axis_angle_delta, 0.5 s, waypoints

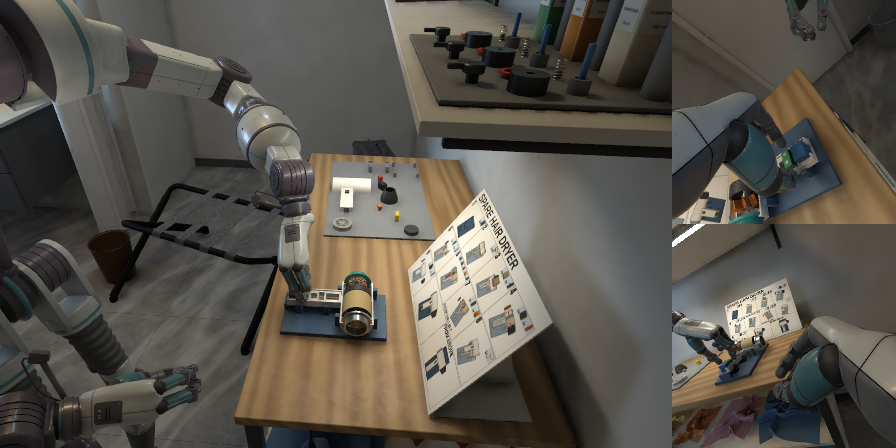R 383 4 67, 8 86 -50, 97 5 25, 6, tips 22 45 153, 30 71 155, 6 71 154. L 486 300 74, 21 10 -97, -36 93 2, 22, tips 22 -28 153, 23 -88 154, 9 -54 92. Base. Camera 817 -338 728, -31 77 -56, 92 38 2

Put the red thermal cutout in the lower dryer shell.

right rotation: -0.11 -0.76 0.64 0.1; gripper: 0.6; thumb: 0.0 0.1 -0.1; index: 0.0 0.0 0.0; middle: 0.0 0.0 0.0
left position: 0.1 0.3 1.8; rotation: -0.01 0.01 1.00 0.8; gripper: 2.2; thumb: -0.1 0.0 0.0; middle: 0.0 -0.1 0.1
base: 0.0 0.0 0.0
